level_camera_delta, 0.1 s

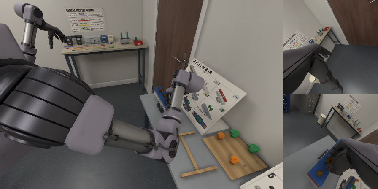R 171 519 579, 0 100 -1, -52 1 85, 19, tips 14 30 124, 22 65 125, 5 63 125, -11 40 65, -27 38 58. L -554 277 896, 0 100 0, -35 0 -94, 96, tips 15 12 123, 26 -105 124, 5 -106 125, -16 -106 122, -40 -102 103. Base. Camera 623, 0 62 79, 100 -1 0

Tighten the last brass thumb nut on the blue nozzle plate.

R498500500501554501484t503521493i499490497m500491496r500500497l500500497 L499500500500500500500 B500500500
